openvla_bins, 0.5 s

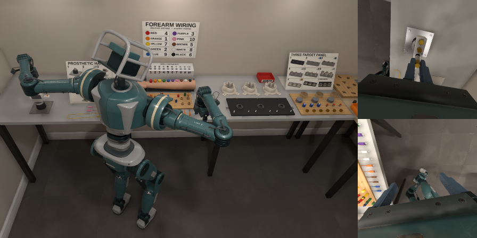R 125 2 1565, -6 71 70, 30 69 -66, 110. L -949 -213 1733, -6 71 70, -7 -71 70, 12. Base. Camera 2120, 6 -71 -71

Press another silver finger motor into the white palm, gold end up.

128 128 128 128 128 128 255 127 135 135 128 128 128 0 128 128 128
